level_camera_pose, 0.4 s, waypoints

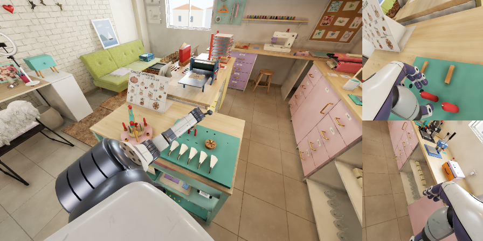R 446 297 104, 0 100 0, 93 0 38, 96, tips 15 -12 123, 21 106 124, 4 106 125, -13 107 122, -28 104 102. L 54 643 640, 0 100 0, 41 0 -91, 38, tips 15 -21 124, 24 -73 126, 7 -73 125, -10 -40 66, -21 -39 59. Head 51 42. Camera 720, 0 67 74, 100 0 0
R612574276500600500593500538096t500500500i500500500m500500500r500500500l500500500 L514661410500600500541500409038t500500500i500500500m500500500r500500500l500500500 E500500

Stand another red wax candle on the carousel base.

R612574276500600500592500538096 L513661410500600500541500409029t500494500i500507500m500505500l501500499 E495500
